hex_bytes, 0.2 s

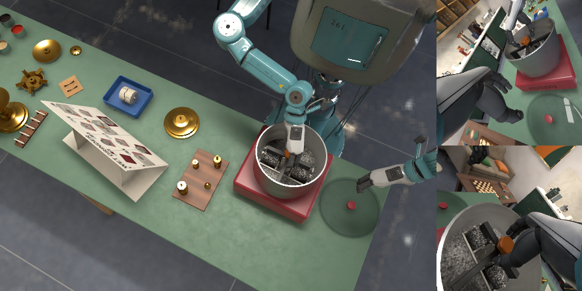R 224 1107 459, -1 100 0, -10 0 -100, 56, tips 15 11 125, 21 82 125, 4 82 125. L 454 1076 339, 0 100 0, 99 0 16, 56, tips 15 -11 124, 21 -82 125, 4 -82 125. Base. Camera 1360, -1 92 40, 100 2 0

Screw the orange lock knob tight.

8087FB7FF7FF7F644F6AB8008008008008008008008008008008008008008008006C3800800800800800800800800800800800800
